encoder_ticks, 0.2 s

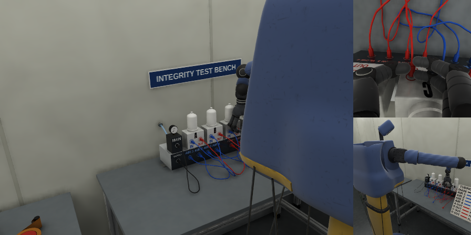R joints 74 58 -94 92 -70 -11 40, 758 -472 142, 7 0 -100, 13 99 1, 4, tips 0 -15 158, 15 10 159, -15 14 160. Torso joints 934. Base. Camera -361 719 799, 79 -52 -32, -57 -82 -6
2895,2705,984,3095,1250,1917,2503,4,0,-15,158,15,10,159,-15,14,160,934,0,0,2048

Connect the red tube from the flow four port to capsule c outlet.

2893,2705,986,3094,1264,1906,2498,0,0,3,146,15,-5,151,-15,-2,151,934,0,0,2048
